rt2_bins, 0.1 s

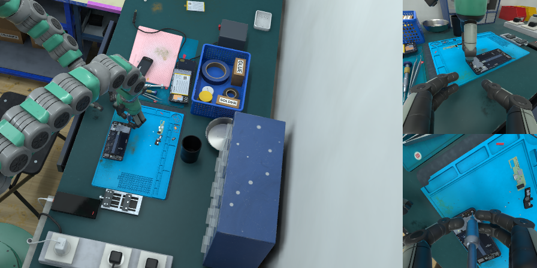R 674 193 39, 0 0 -100, 61 -79 -1, 17, tips 0 -18 129, 12 16 131, -12 17 131. L 611 279 51, 47 -72 -52, -84 -54 0, 40, tips 0 29 145, 12 -28 146, -12 -28 147. Camera 455 -762 1531, 26 48 -84, 95 -29 13

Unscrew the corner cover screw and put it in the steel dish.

0 128 128 128 128 128 100 221 128 128 128 128 128 128 128 128 128 128 128 128 128 128 128 174 128 128 128 128 128 128 128 128 128
